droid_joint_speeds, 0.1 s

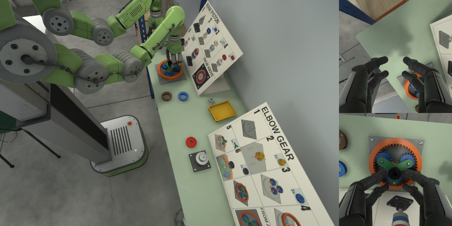R joints -33 31 14 61 131 133 73, 528 97 75, 0 0 -100, -2 100 0, 36, tips 18 -26 146, 18 25 147, -18 23 146, -18 -23 146. L joints 10 -5 45 76 113 157 -112, 488 271 97, 0 0 -100, 82 -57 0, 32, tips 18 24 147, 18 -24 147, -18 -24 147, -18 23 147. Torso joints 755. Base. Camera 288 -534 727, 16 44 -88, 95 -32 1

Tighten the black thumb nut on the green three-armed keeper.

[-0.06, -0.06, 0.20, -0.20, 0.07, -0.11, -2.12, 0.72, 0.000, 0.000, 0.000, 0.000, 0.000, 0.000, 0.000, 0.000, 0.000, 0.000, 0.000, 0.000, 0.00, 0.00, 0.00, 0.00, 0.00, 0.00, 0.00, 0.75, 0.000, 0.000, 0.000, 0.000, 0.000, 0.000, 0.000, 0.000, 0.000, 0.000, 0.000, 0.000, 0.000, 0.000, 0.000, 0.00]
